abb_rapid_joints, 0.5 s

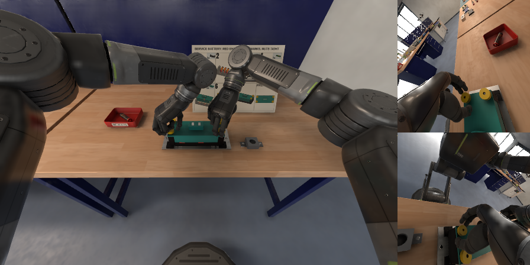R joints 107 21 -89 63 132 -104 -98, 509 -86 83, -1 2 -100, -84 54 2, 34, tips 15 22 124, 24 71 125, 7 72 125, -10 40 66, -21 39 59. L joints 128 5 -120 75 117 -111 166, 509 101 84, 0 0 -100, 34 -94 0, 34, tips 15 -22 124, 24 -71 125, 6 -71 125, -10 -40 66, -22 -39 60. Torso joints 180. Base. Head 0 36. Camera 167 -1 414, 70 0 -71, 0 -100 0
T_ROB_R: MoveAbsJ [107.1,20.7,-88.9,62.9,132.3,-103.7,-98.1], vmax, fine, tool0;
T_ROB_R: g_MoveTo 34.3;
T_ROB_R: Set_thumb [14.9,22.2,124.3];
T_ROB_R: Set_index [24.0,71.4,125.3];
T_ROB_R: Set_middle [6.6,71.5,125.3];
T_ROB_R: Set_ring [-10.2,40.2,66.2];
T_ROB_R: Set_little [-21.4,39.2,59.3];
T_ROB_L: MoveAbsJ [127.9,5.3,-119.8,74.6,116.7,-110.9,166.2], vmax, fine, tool0;
T_ROB_L: g_MoveTo 34.5;
T_ROB_L: Set_thumb [14.6,-21.8,123.8];
T_ROB_L: Set_index [23.8,-71.2,125.2];
T_ROB_L: Set_middle [6.0,-71.3,125.0];
T_ROB_L: Set_ring [-10.0,-40.3,66.0];
T_ROB_L: Set_little [-21.7,-39.2,59.6];
Set_torso [180.4];
Set_base [0.0,0.0,0.0];
Set_head [0.1,35.6];

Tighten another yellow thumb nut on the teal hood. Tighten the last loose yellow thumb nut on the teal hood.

T_ROB_R: MoveAbsJ [107.2,19.3,-89.0,61.7,131.2,-106.1,-100.7], vmax, fine, tool0;
T_ROB_R: g_MoveTo 34.0;
T_ROB_R: Set_thumb [15.4,21.7,124.3];
T_ROB_R: Set_index [24.2,70.5,125.3];
T_ROB_R: Set_middle [6.6,71.3,125.4];
T_ROB_R: Set_ring [-10.3,40.5,65.4];
T_ROB_R: Set_little [-21.0,39.3,59.4];
T_ROB_L: MoveAbsJ [127.4,5.1,-119.9,73.3,117.9,-111.6,168.1], vmax, fine, tool0;
T_ROB_L: Set_thumb [14.3,-21.0,123.9];
T_ROB_L: Set_index [23.5,-71.6,125.2];
T_ROB_L: Set_middle [5.9,-71.1,125.1];
T_ROB_L: Set_ring [-10.0,-40.4,65.9];
T_ROB_L: Set_little [-21.6,-39.3,59.2];
